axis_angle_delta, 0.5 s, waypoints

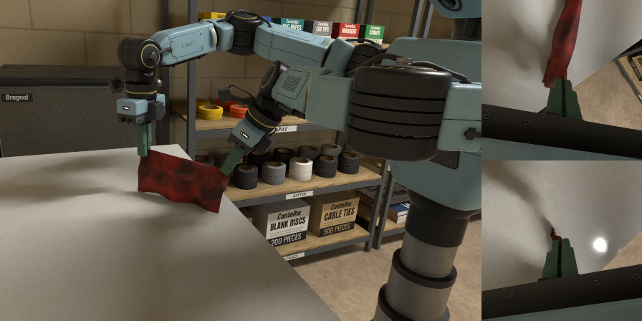R 495 -387 97, -1 0 -100, -72 -70 1, 3. L 352 -240 94, 34 -35 -87, -72 -69 1, 2. Camera 643 407 370, -42 -84 -34, -90 42 6

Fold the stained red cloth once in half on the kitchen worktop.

right position: 6.6 6.1 -3.4; rotation: -0.90 -0.38 -0.20 0.2; gripper: 0.5
left position: 6.5 6.4 -2.8; rotation: 0.23 0.96 -0.16 0.2; gripper: 0.5
